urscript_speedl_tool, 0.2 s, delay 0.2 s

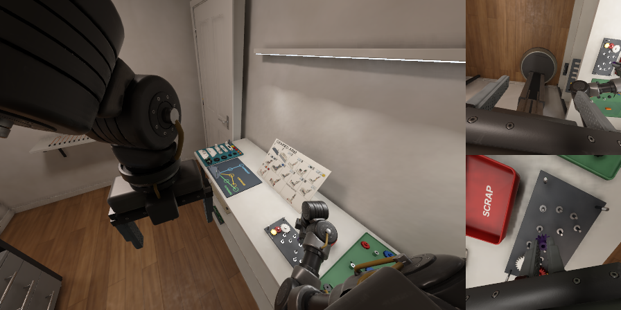R 316 723 373, 0 100 0, -41 0 -91, 13. L -102 262 157, 0 100 0, 92 0 39, 110. Base. Head -23 34. Camera 799, 0 57 82, 100 0 0

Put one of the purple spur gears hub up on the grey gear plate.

speedl(in_tool([-0.094, -0.034, 0.043, -0.03, -0.02, -0.06]), a=5) # right
rq_move(255) # right
speedl(in_tool([0.000, 0.000, 0.000, 0.00, 0.00, 0.00]), a=5) # left
rq_move(0) # left
set_base([0.000, 0.000, 0.00])
set_head([0.00, 0.00])
